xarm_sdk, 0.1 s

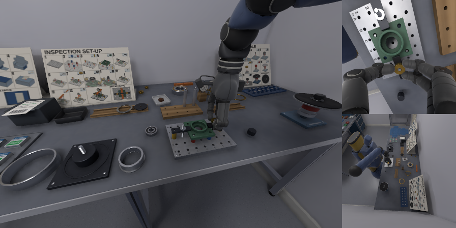R 455 -182 60, 0 0 -100, 97 -23 0, 15, tips 0 -21 158, 15 17 160, -15 17 160. Base. Head -3 34. Camera 142 -9 316, 83 -4 -56, -5 -100 0
arm.set_servo_cartesian([454.9, -182.5, 60.0, -179.8, 0.1, 76.7])
arm.set_gripper_position(85)
arm.move_thumb(0.0, -21.0, 158.1)
arm.move_index(15.2, 16.6, 159.6)
arm.move_middle(-15.2, 17.0, 159.6)
base.move(0.0, 0.0, 0.0)
head.move(-3.0, 34.1)

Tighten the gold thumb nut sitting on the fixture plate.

arm.set_servo_cartesian([455.9, -181.4, 59.8, -179.7, 0.0, 61.7])
arm.set_gripper_position(1)
arm.move_thumb(0.0, -15.3, 156.1)
arm.move_index(15.2, 13.3, 158.5)
arm.move_middle(-15.2, 12.1, 158.6)
base.move(0.0, 0.1, 0.0)
